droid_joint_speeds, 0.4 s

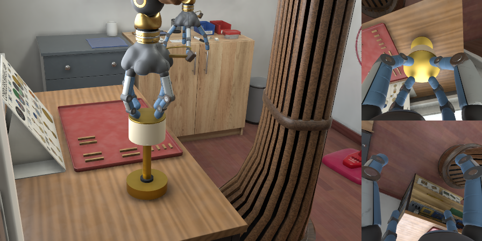R joints 105 106 -124 142 73 -57 -53, 297 -499 161, 0 0 -100, 0 100 0, 195, tips 0 -110 179, 109 0 179, 0 109 179, -109 0 179. L joints 86 106 -107 119 97 -67 -16, 506 517 257, 0 0 -100, -70 71 0, 58, tips 0 39 178, 39 0 179, 0 -39 178, -39 0 178. Torso joints 421. Base. Camera 520 1507 681, -10 -90 -42, -100 9 4

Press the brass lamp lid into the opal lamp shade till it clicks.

[0.00, 0.00, 0.00, 0.00, 0.00, 0.00, 0.00, 0.00, 0.000, 0.000, 0.000, 0.000, 0.000, 0.000, 0.000, 0.000, 0.000, 0.000, 0.000, 0.000, 0.01, 0.01, 0.02, 0.00, 0.01, -0.01, 0.00, 0.70, 0.000, 0.000, 0.000, 0.000, 0.000, 0.000, 0.000, 0.000, 0.000, 0.000, 0.000, 0.000, 0.000, 0.000, 0.000, 0.000]
